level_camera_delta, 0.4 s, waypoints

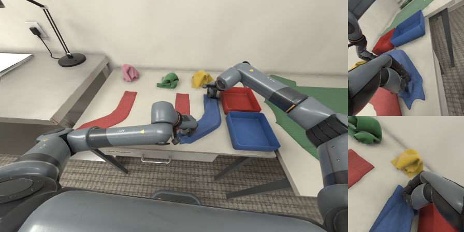R 218 491 532, 0 100 0, 7 0 100, 0, tips 16 51 119, 24 55 124, 6 56 123, -13 52 121. L 63 491 274, 0 100 0, -89 0 -46, 0, tips 15 -50 119, 24 -53 123, 6 -58 125, -13 -51 121. Base. Head 6 52. Camera 1314, 0 79 62, 100 0 0

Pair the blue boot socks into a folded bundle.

R499501501500500500500t505521488i499484492m500491496r500500500 L498502499500500500500t506478488i499517492m500512494r500500500 B500500500 E499500
